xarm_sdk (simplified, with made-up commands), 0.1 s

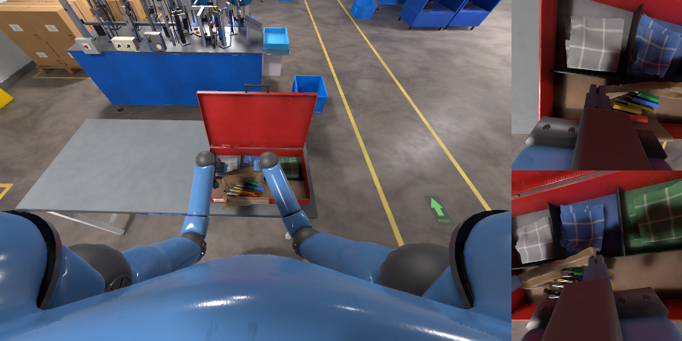R 576 -32 918, 41 8 -91, 1 -100 -8, 2. L 558 174 905, 29 -10 -95, -6 -99 9, 4. Base. Head 0 58. Camera 100 0 1671, 53 0 -85, 0 -100 0
right.set_servo_cartesian([576.1, -31.9, 917.9, -174.9, -24.1, -1.3])
right.set_gripper_position(22)
left.set_servo_cartesian([557.9, 174.2, 904.9, 174.5, -17.0, -1.6])
left.set_gripper_position(34)
base.move(0.0, 0.0, 0.0)
head.move(-0.1, 58.0)

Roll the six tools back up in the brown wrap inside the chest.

right.set_servo_cartesian([563.2, -31.9, 922.5, -174.9, -25.1, -1.3])
right.set_gripper_position(0)
left.set_servo_cartesian([547.5, 175.3, 908.4, 174.6, -20.0, -1.6])
left.set_gripper_position(15)
base.move(0.0, 0.1, 0.0)
